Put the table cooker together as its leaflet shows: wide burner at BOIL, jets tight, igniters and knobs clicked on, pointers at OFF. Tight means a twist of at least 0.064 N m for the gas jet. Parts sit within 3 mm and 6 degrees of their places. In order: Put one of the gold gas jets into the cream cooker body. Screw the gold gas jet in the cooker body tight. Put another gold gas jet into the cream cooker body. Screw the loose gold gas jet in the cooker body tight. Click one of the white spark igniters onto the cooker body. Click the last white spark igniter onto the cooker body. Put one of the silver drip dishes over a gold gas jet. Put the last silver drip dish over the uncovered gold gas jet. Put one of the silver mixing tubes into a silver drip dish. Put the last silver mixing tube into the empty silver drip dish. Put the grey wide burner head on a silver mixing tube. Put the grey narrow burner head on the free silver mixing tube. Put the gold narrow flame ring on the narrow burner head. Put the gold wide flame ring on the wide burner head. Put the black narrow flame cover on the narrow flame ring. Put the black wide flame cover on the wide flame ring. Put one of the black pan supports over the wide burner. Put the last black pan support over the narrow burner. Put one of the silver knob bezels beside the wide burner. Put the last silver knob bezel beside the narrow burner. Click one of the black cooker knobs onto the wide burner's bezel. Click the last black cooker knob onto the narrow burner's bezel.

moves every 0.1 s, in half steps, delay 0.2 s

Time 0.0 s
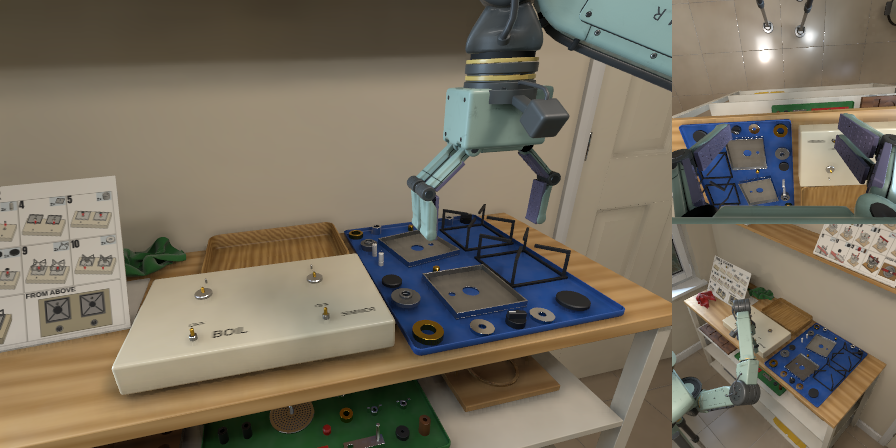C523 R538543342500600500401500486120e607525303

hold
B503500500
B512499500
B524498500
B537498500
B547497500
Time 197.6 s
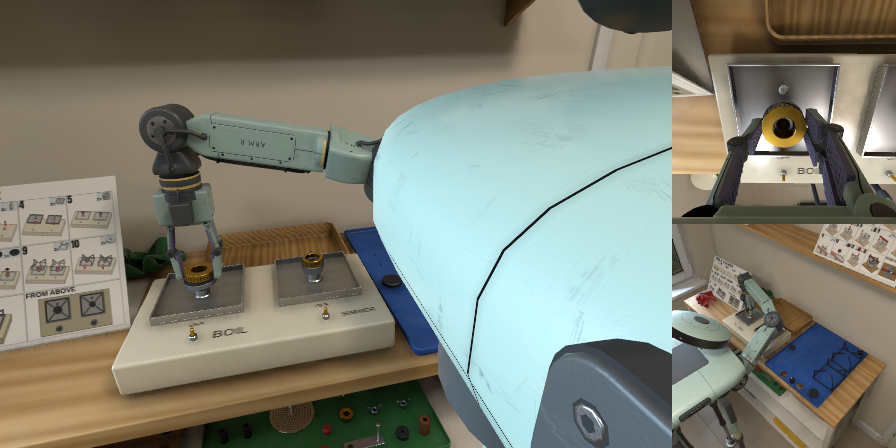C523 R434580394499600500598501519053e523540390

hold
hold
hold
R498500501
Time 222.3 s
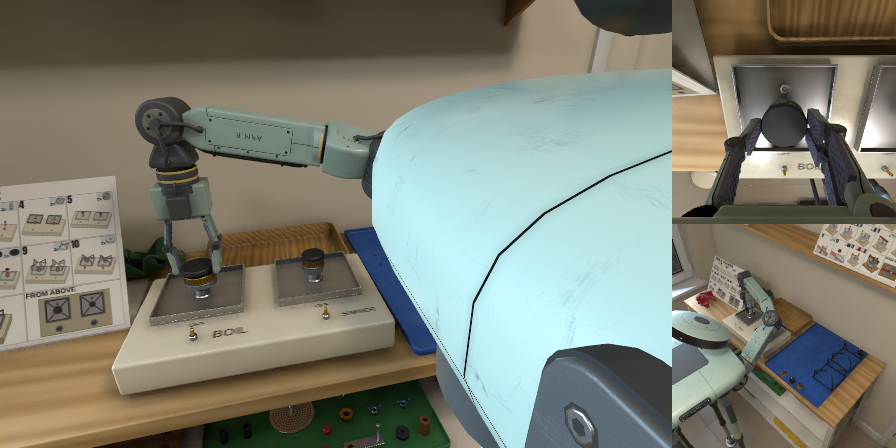C523 R434578394500600500598500518057e522537388

R500504500
hold
hold
hold
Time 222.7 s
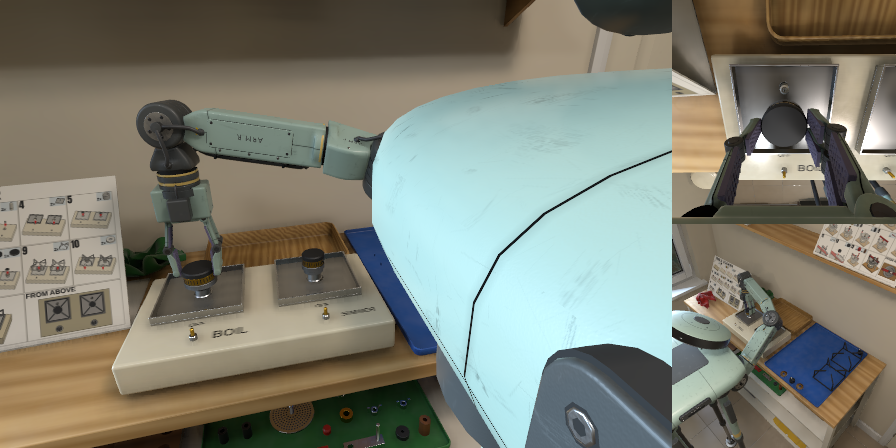C523 R434579394500600500598500518057e522538388

R500500500500500500514
R500500500500500500508
hold
hold
R500498500
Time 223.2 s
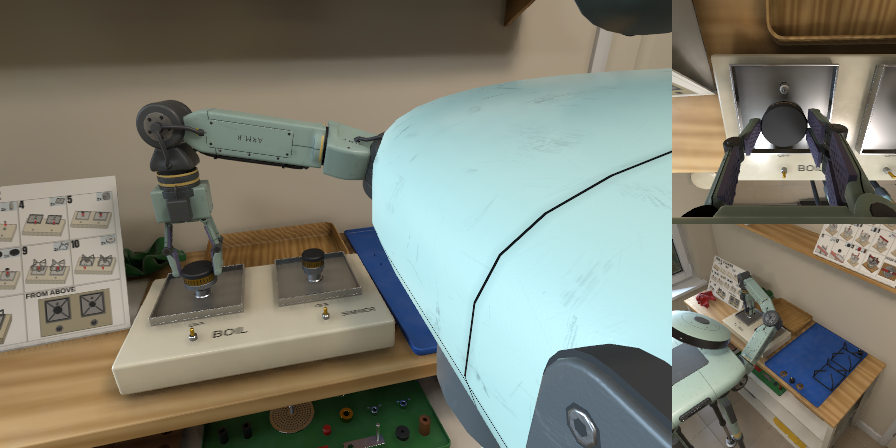C523 R434579394500600500598500518061e522538388

R500488500
R500472500500500500460
R507452503500498500460
R519442506500496500460
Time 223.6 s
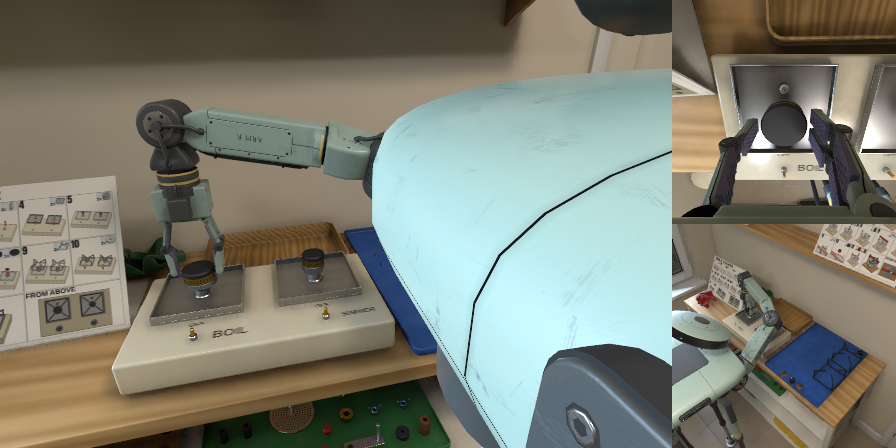C523 R434578394500600500598500518065e522537388

R551460514500492500465
R585484525500488500500
R603498531500486500500
R606500532500484500500e601510521
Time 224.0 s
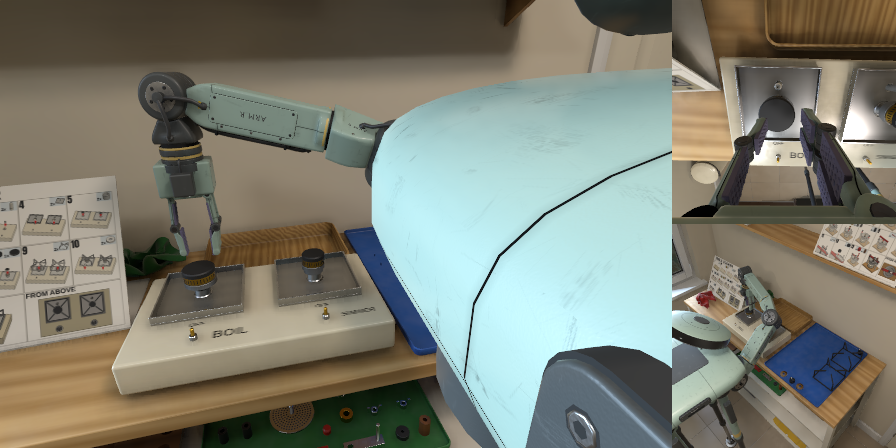C523 R439568395500600500598500521038e525533387

R607502529499484498500
R607502529499484498500
R604502528499484498500
R604502528499484498500
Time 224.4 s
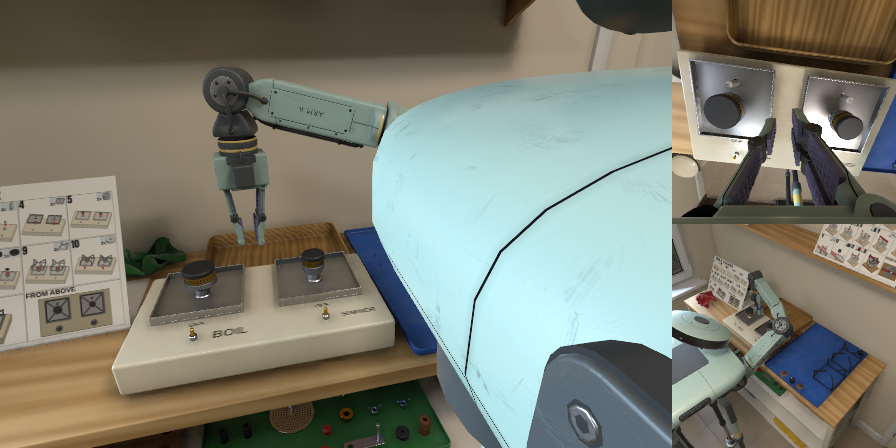C523 R461568402499600500595500532020e547534391

R606504527499484498500
R606504527499484498500
R608502531499484498500
R606502532499484498500
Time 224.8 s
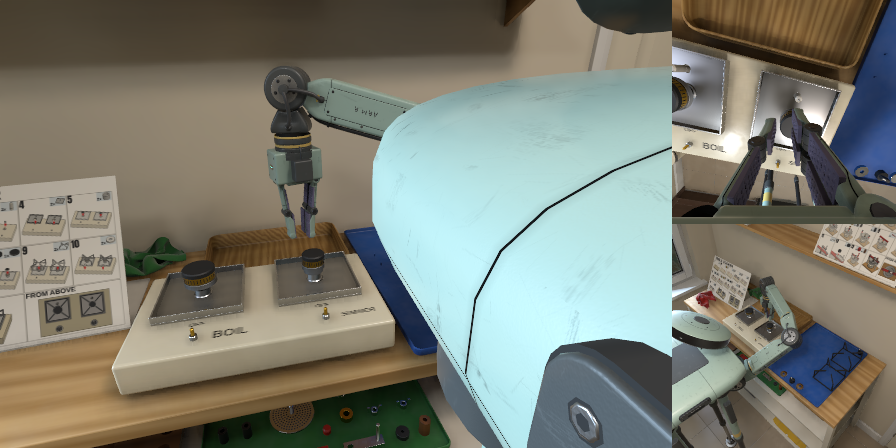C523 R483569408499600500590500543020e567537390

R606502532499484498500e580506468
R604502528499484498500e575502461
R604500528502484499500e571506462
R602500530500484500500e566496455
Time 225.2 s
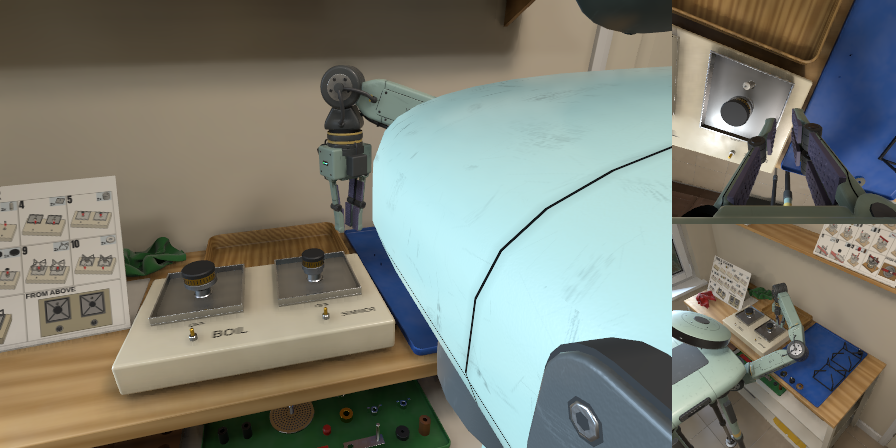C523 R505569414499600500585501553020e585541385

R605500530499484498500e562496453
R607500529499484498500e556504457
R602502530500486500500e549498455
R606502532502486499500e546498454
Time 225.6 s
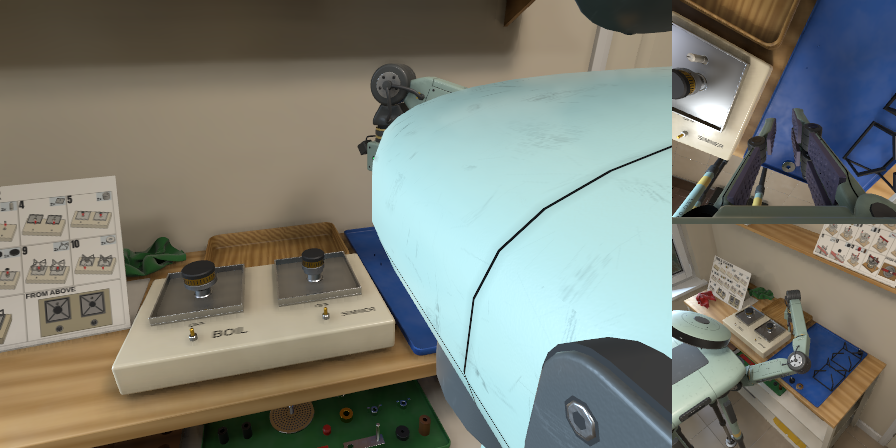C523 R528569420499600500578501563020e599541376

R605500530501484497500e539504461
R605500530499484498500e533494460
R602500530500484500500e529492464
R601502528502484499500
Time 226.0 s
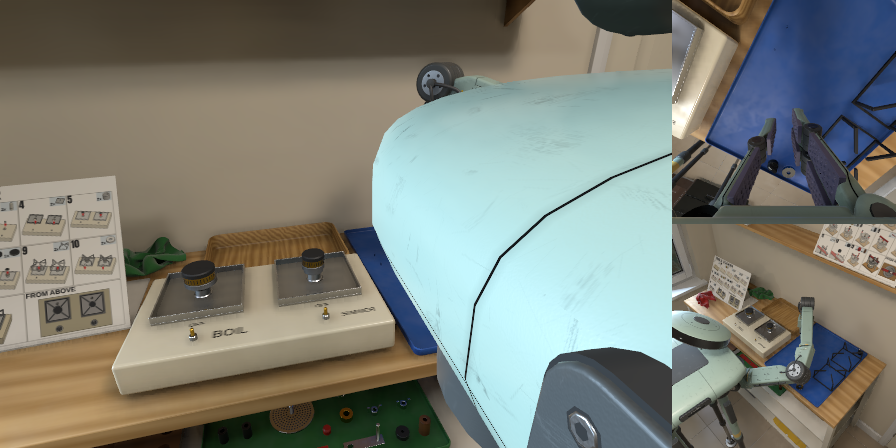C523 R550569427500600500570500571020e609542367

R601512528502486499500
R600522526501488497500e520508477
R601530523501488497500e519500470
R594534521502490499500e520508477
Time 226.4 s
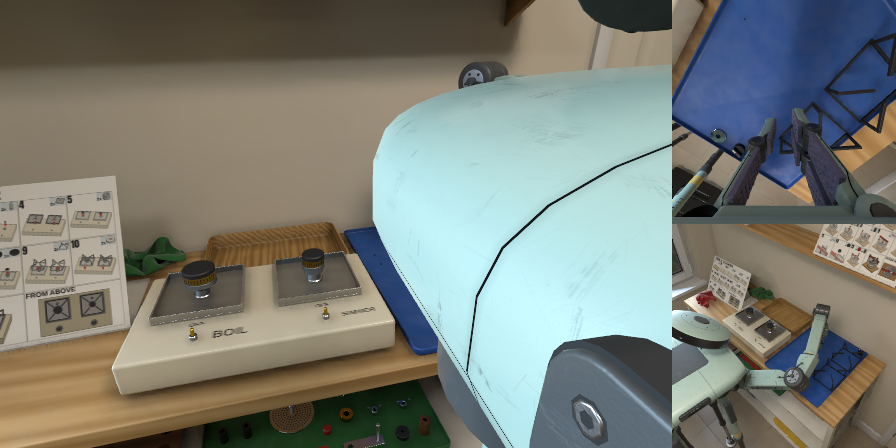C523 R572570433499600500562500579020e615543361

R569544516500494500500
R543554510500496500500
R518552505
R504536502
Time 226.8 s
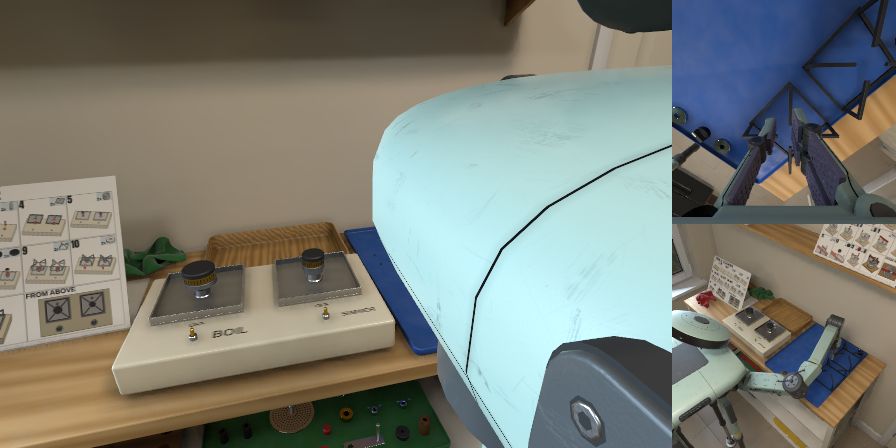C523 R591577437499600500556501583020e619545357

R498518501
R500506500
hold
hold
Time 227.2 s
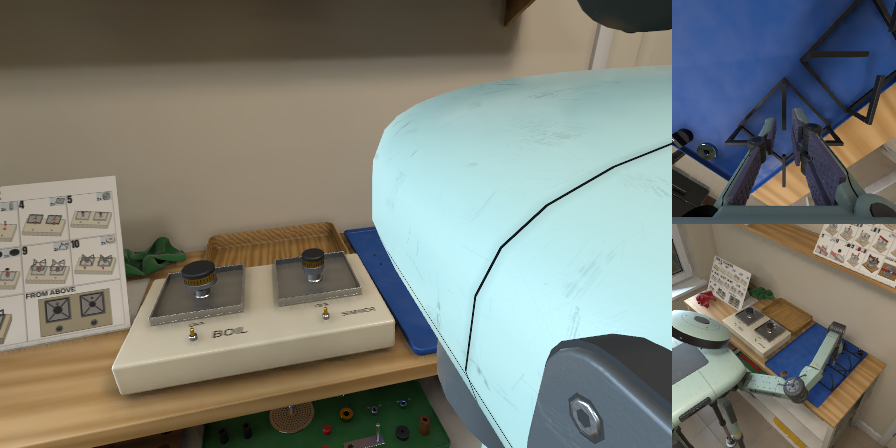C523 R593586438500600500555500583020e621550356

R498508501500500500493
R498516501
R500520500
R502520499
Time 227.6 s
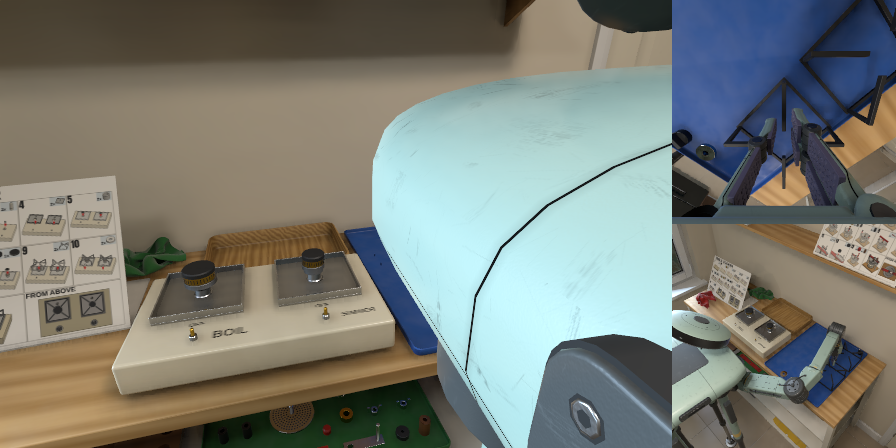C523 R593587438500600500555500583016e621550356

R502520499
R500518500
R500512500
hold
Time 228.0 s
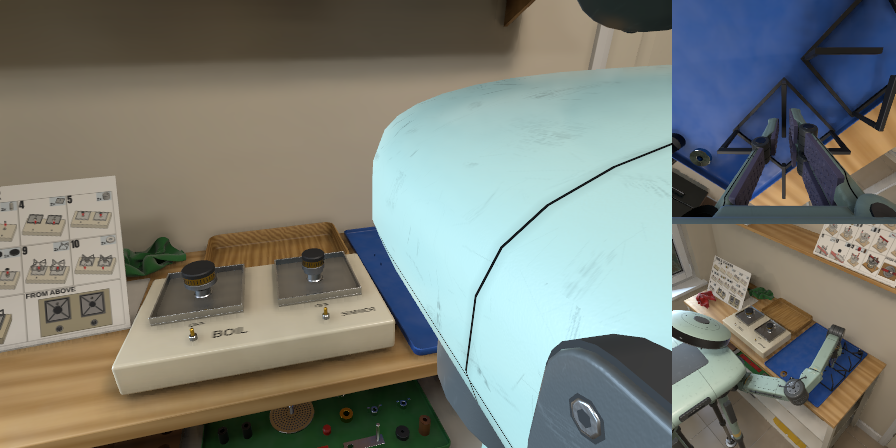C523 R593591438500600500555500583013e622552355

hold
R500500500500500500487
hold
hold
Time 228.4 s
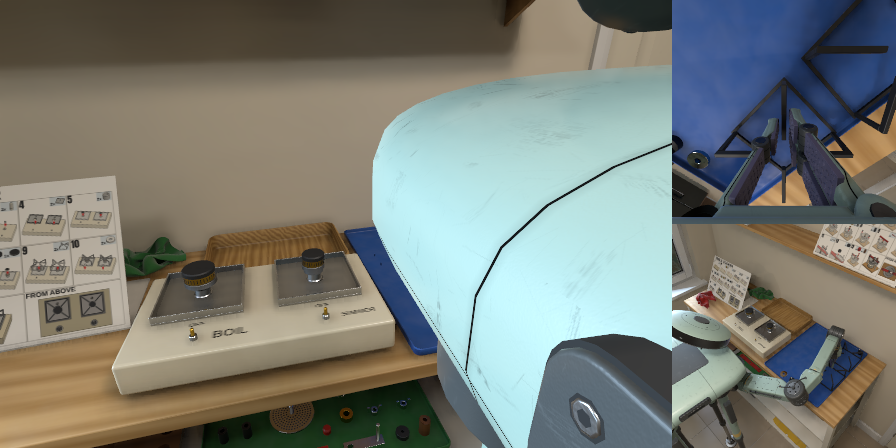C523 R593592438500600500555500583013e623553355

hold
hold
hold
hold
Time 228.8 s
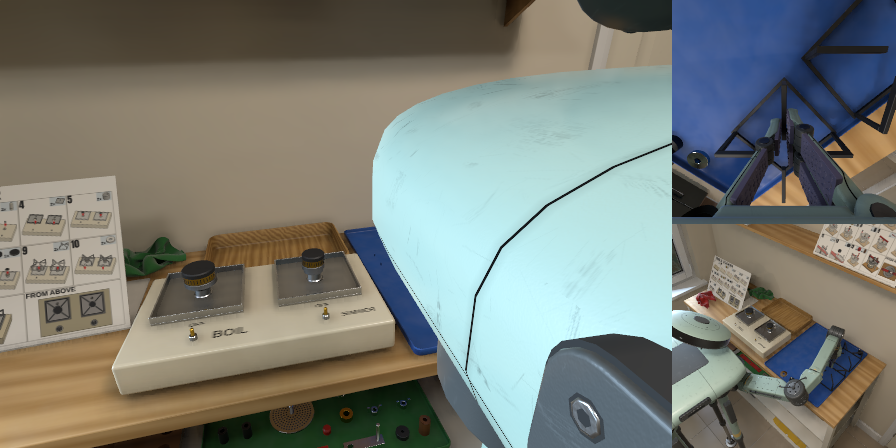C523 R593592438500600500555500583006e623553355

hold
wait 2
R500486500
R500470500
R499456498
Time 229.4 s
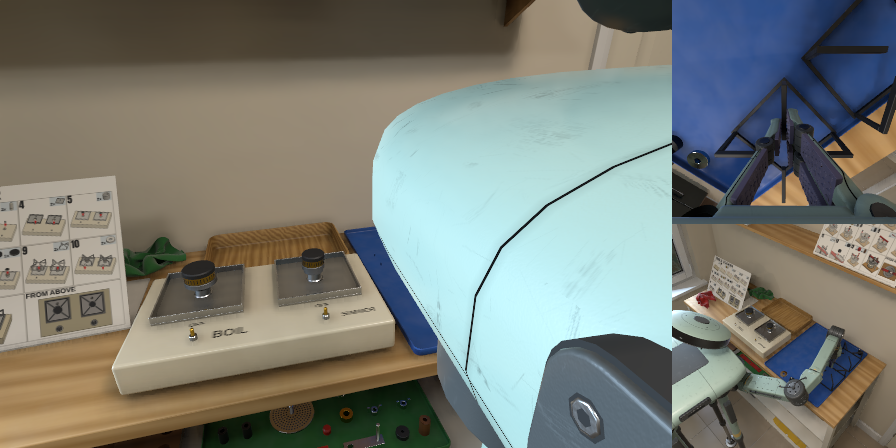C523 R593592438500600500555500583006e623553355

R499448498
R500452500
R498462501
R500478500
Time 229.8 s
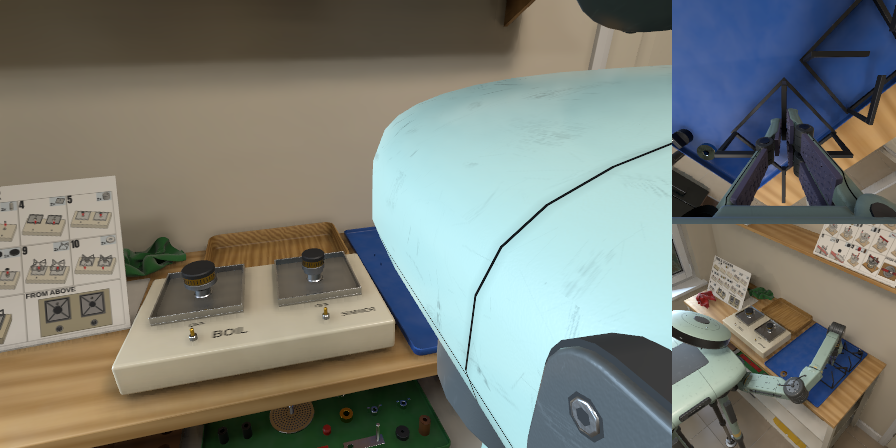C523 R593584438499600500555500583006e621549356

R500492500
hold
hold
R500484500
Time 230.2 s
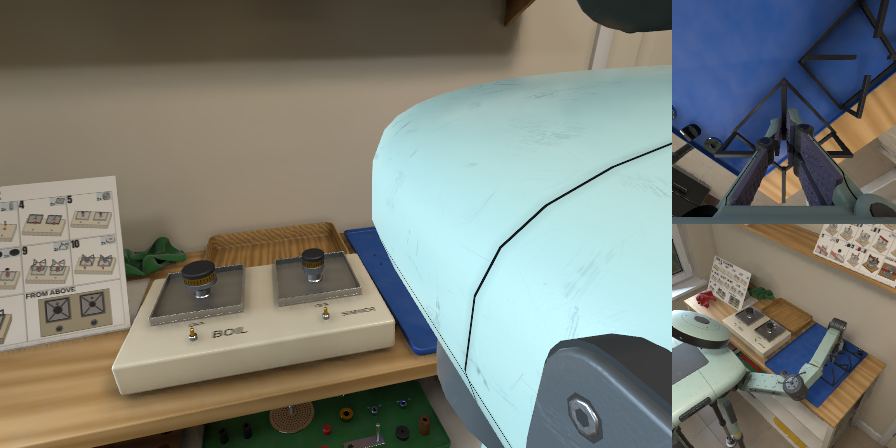C523 R593579438500600500555500583006e620547356

R499468498
R498444497
R493434493
R468438488
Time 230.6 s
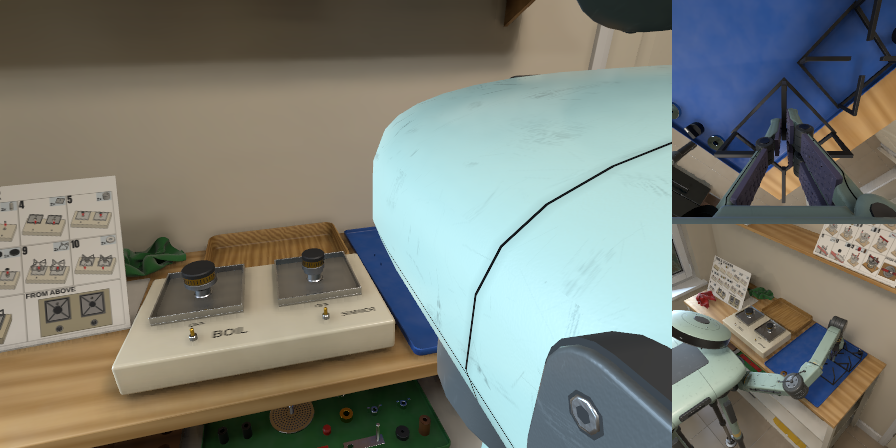C523 R593575438499600500555500583006e619545356

R440452483
R418468479
R411478476
R409486477
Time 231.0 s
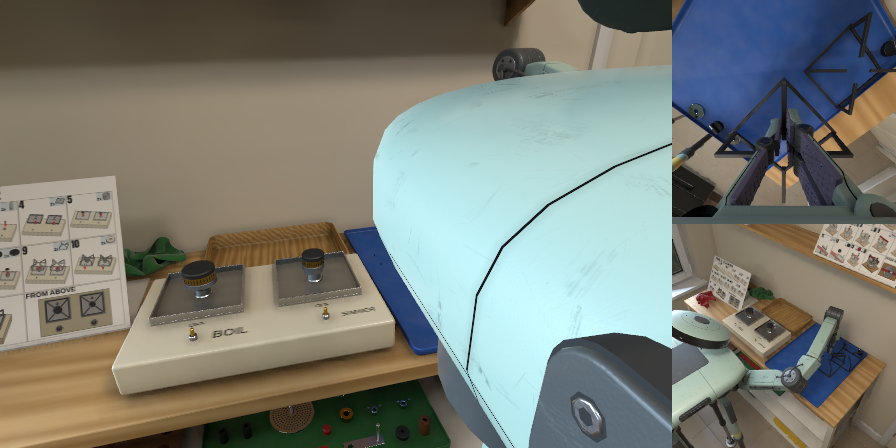C523 R584564435500600500555500583006e615539357

R406486479
R406486479
R405486478
R406486479
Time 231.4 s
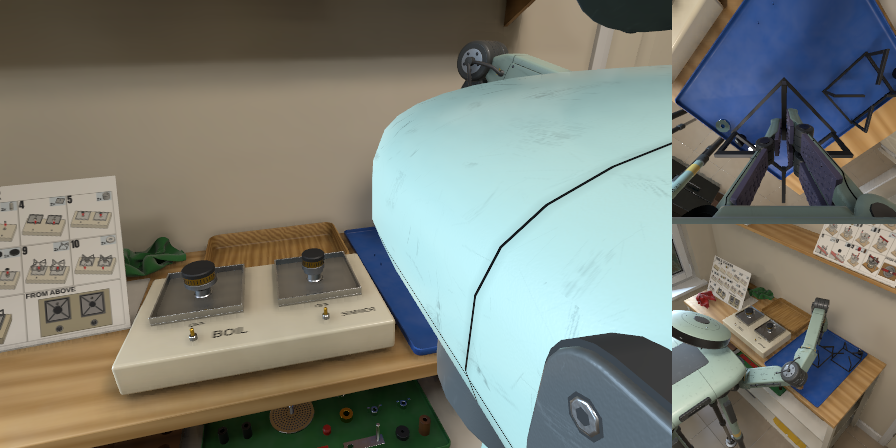C523 R565561430500600500555500583006e611535360

R409486480
R405486478
R405490478
R403494479e454494536
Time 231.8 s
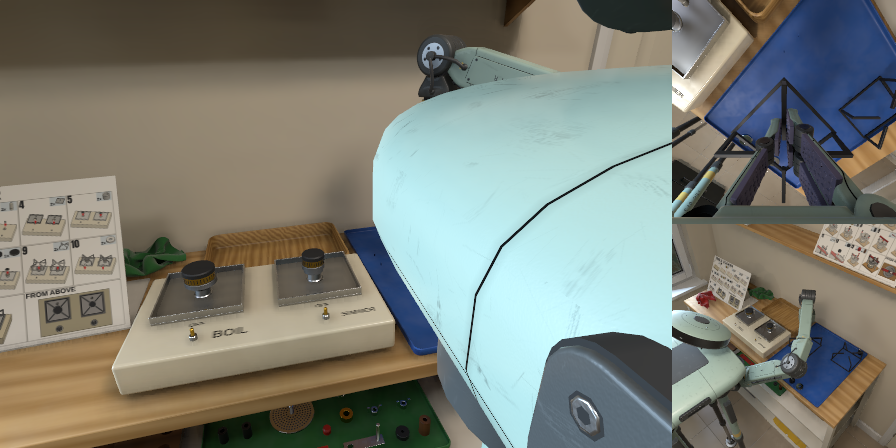C523 R545558426500600500555500583006e604531364

R403498479e453508544
R407500481
R407498481
R406496479e443498537
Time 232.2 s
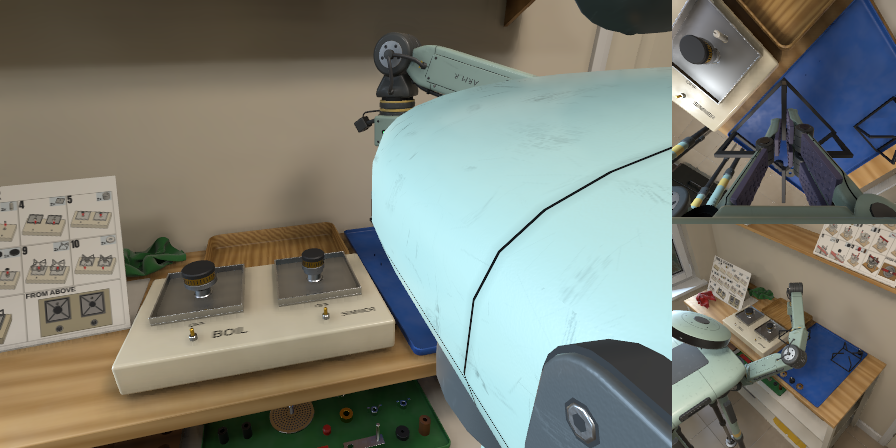C523 R525557421500600500555500583006e595529371

R408498478e438512544
R405500478
R403500479
R406496479
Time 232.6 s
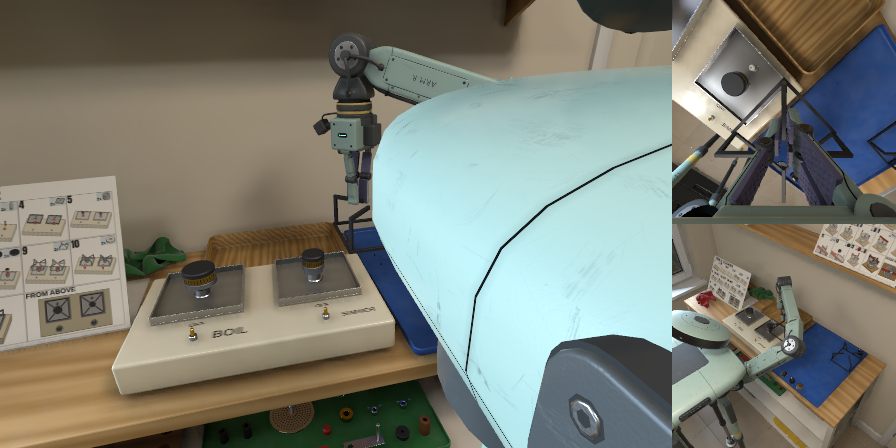C523 R505557417500600500555500583006e583529379

R406496479500502500500e423504526
R407498481e417516530
R404500480e415510521
R406500479
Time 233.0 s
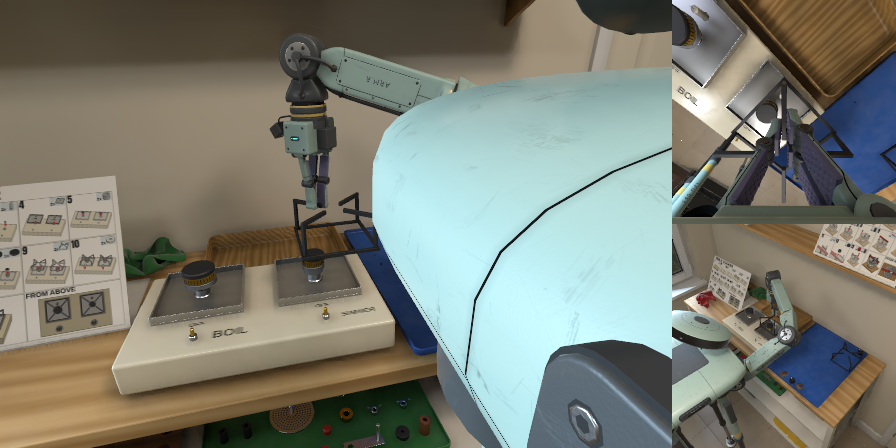C523 R485557412500600500556500583006e567528385

R408498478
R406498479
R407498481
R406498479
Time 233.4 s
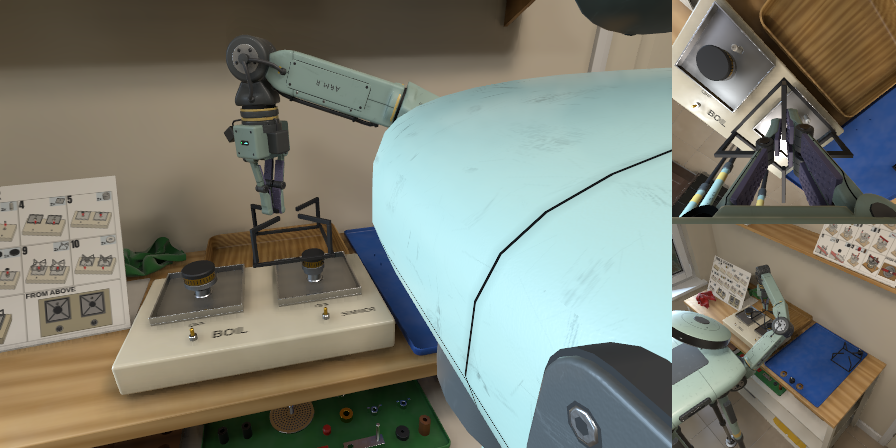C523 R465557408500600499556500583006e548529388

R408498478
R405498478
R408500478
R409504480
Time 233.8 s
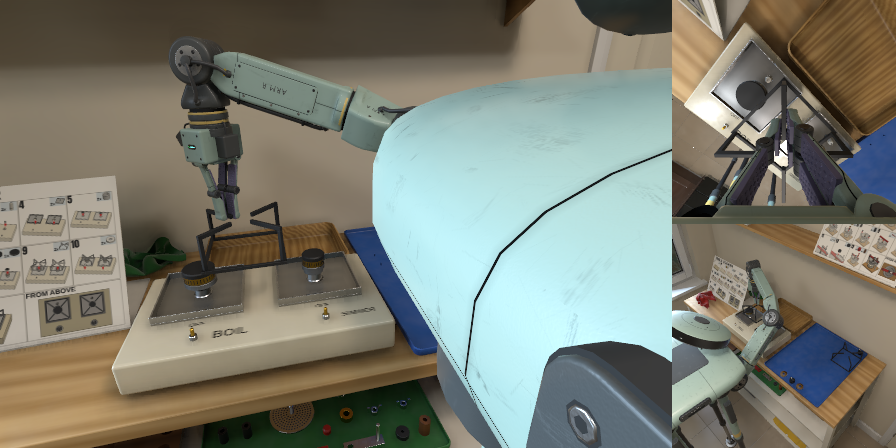C523 R445557404500600499556500583006e529529385

R416514482
R446538488
R481560496
R501556504
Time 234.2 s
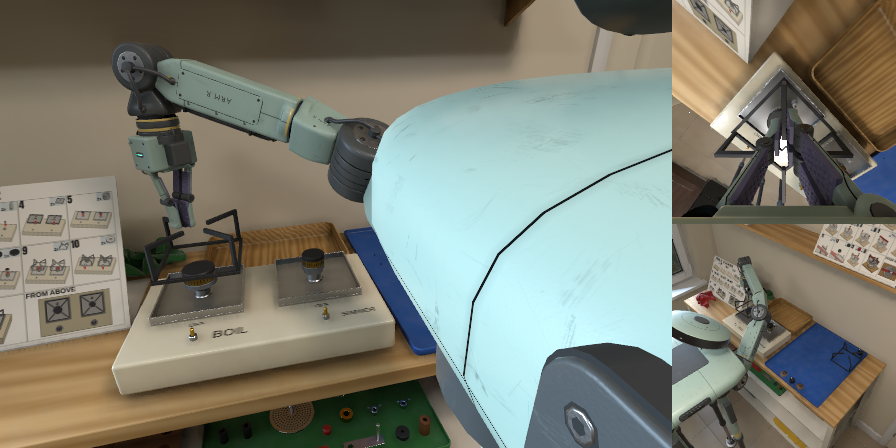C523 R426560399500600500556500583006e509532379

R504540502
R502518499
R502504499
hold
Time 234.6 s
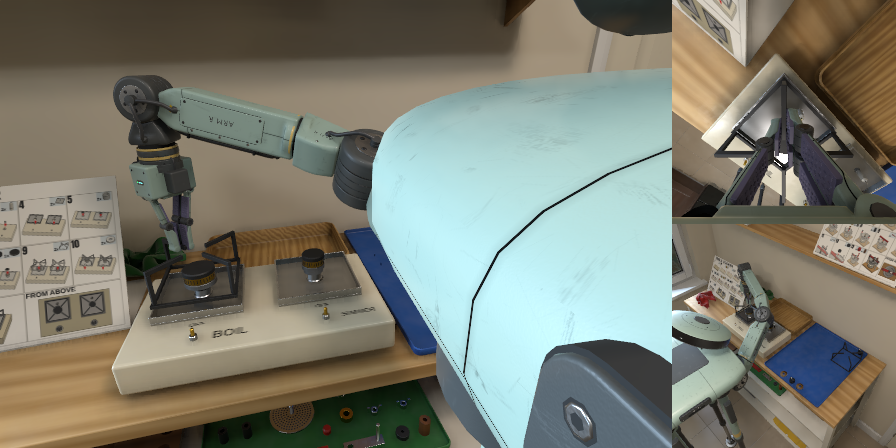C523 R425570399500600500556500583006e510536382

hold
R501504502499502498500
R501508502
R501512502
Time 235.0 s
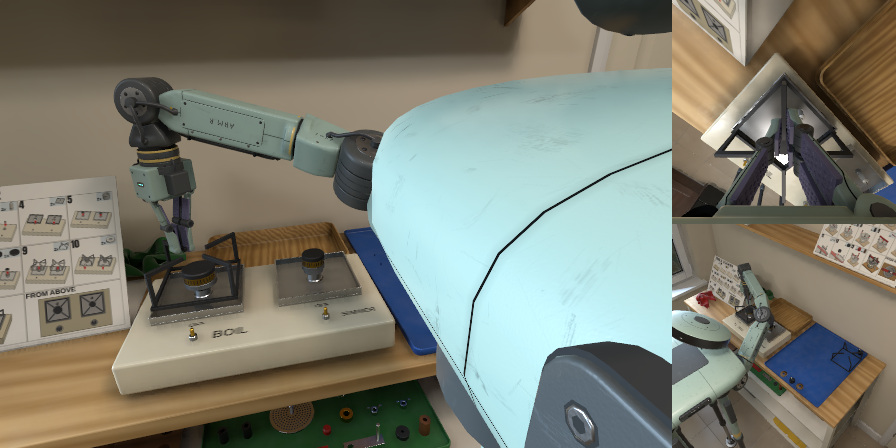C523 R425571400500600500556500583006e510536383

R501510502
R500510500
R500510500
R500512500
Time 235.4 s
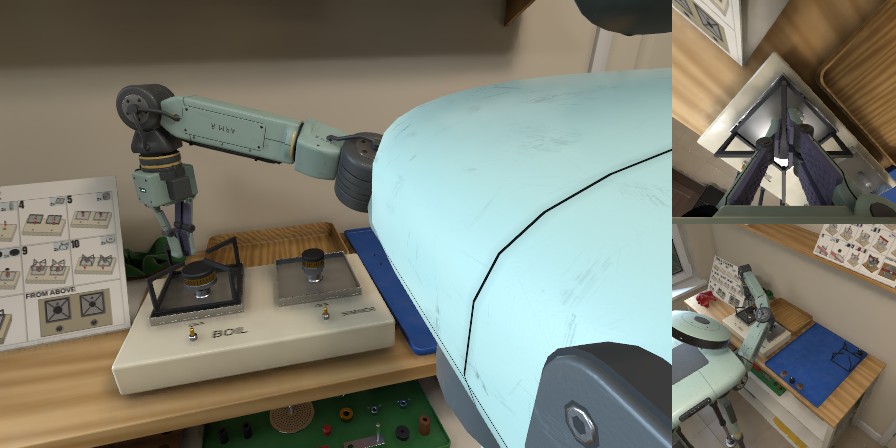C523 R425573400500600500557500582006e510537383

R500510500
R502506499
hold
hold
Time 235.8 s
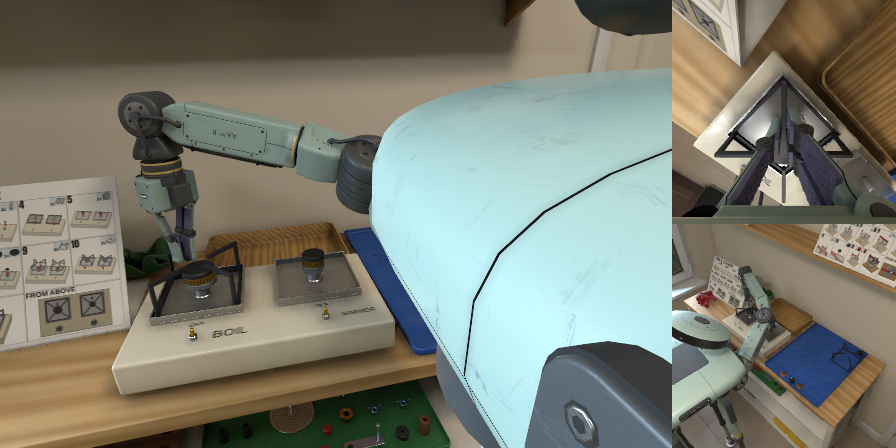C523 R425576400500600500557500582006e511538384

hold
R499498498
R497498499500500500514
R499498498500500500512
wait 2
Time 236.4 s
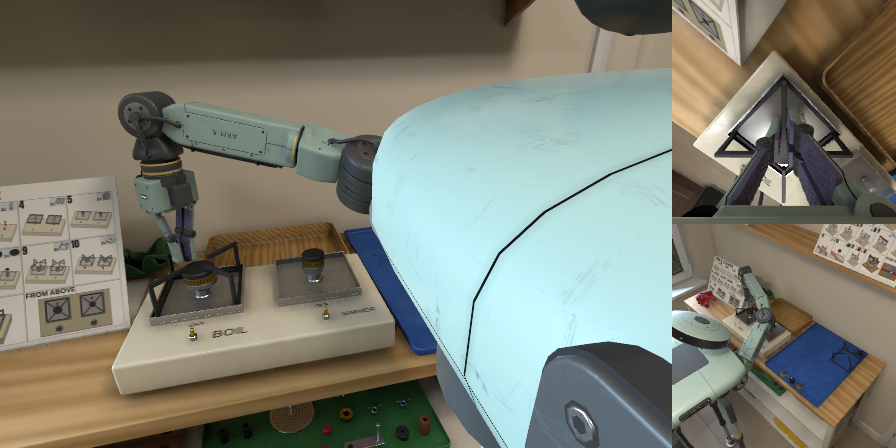C523 R425576400500600500557500582006e511538384

hold
R498488501
R501474502
R512458504500496500500
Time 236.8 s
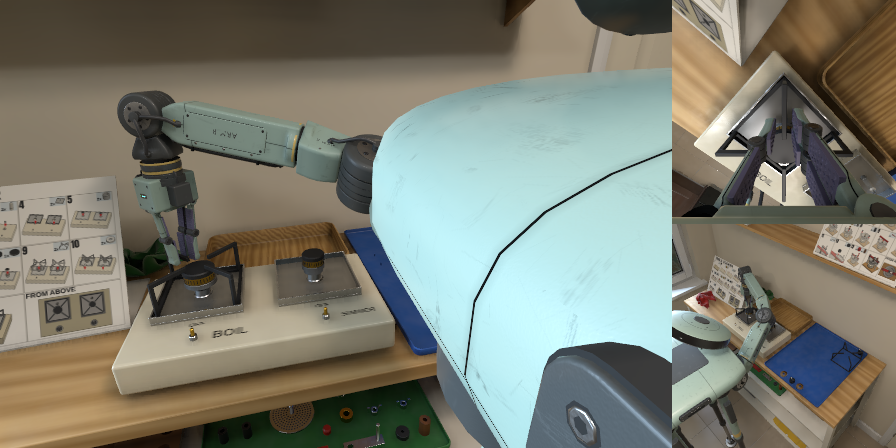C523 R425575400500600500557500582020e511538384

R527452511500492500500
R556466522500484500500
R583488533500476500500
R597500540500472500500
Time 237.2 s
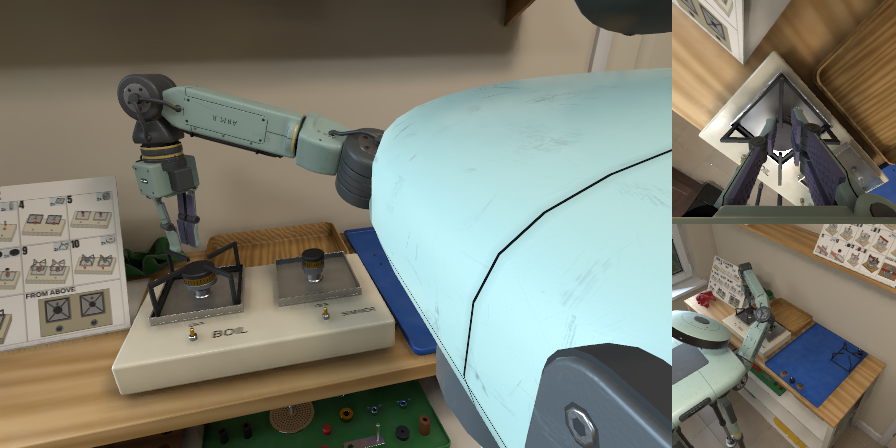C523 R428568401500600500554500584018e512535383

R599502542500472500500
R599502542499470498500
R600502543499470498500
R601502542499470498500
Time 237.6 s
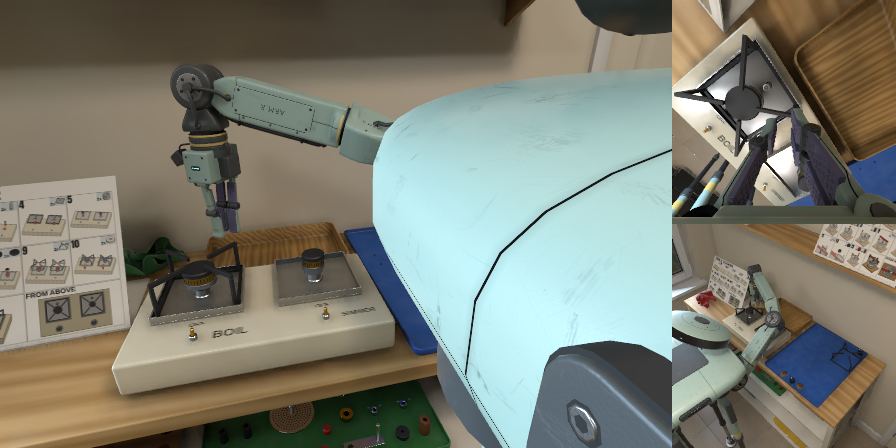C523 R447566409499600501538500593018e531534389

R601502542499470498500
R600502541499472498500
R600500541500472500500
R600500541500470500500
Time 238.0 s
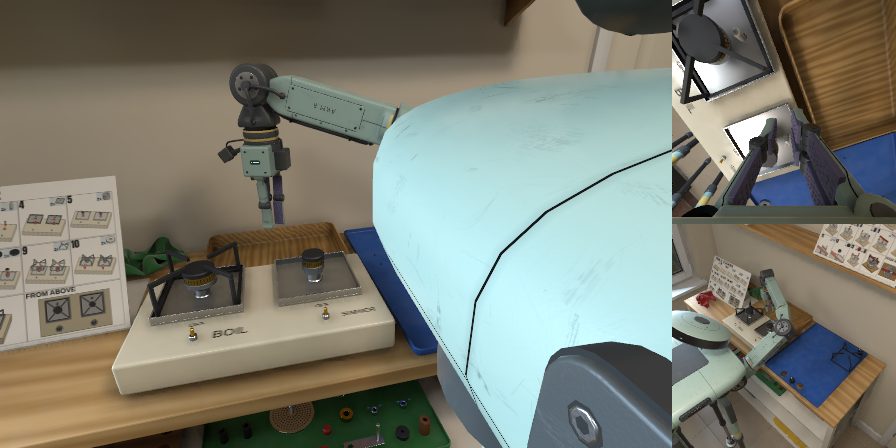C523 R468567417500600500517500599018e549536392

R597500540499470498500
R597500540499472498500
R601500542499472498500
R599500542500472500500
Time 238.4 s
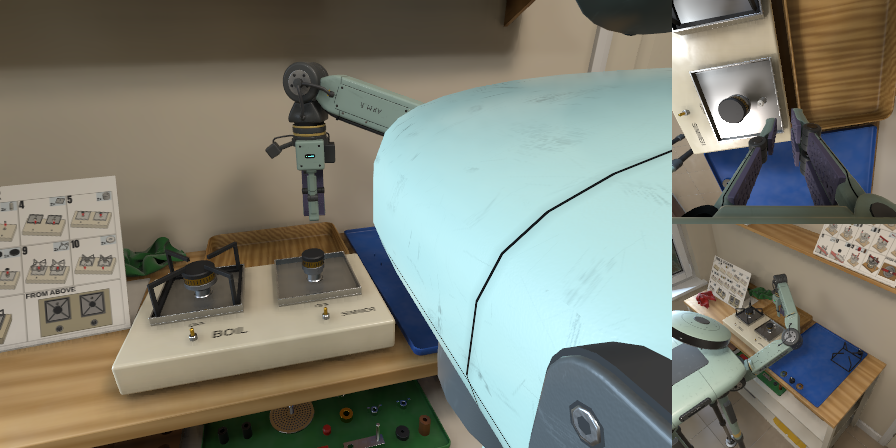C523 R489567426499600500495500600018e565539391

R600500543502470499500e557498478
R596500541501470497500e551492475
R597500540501470497500
R597502540500472500500
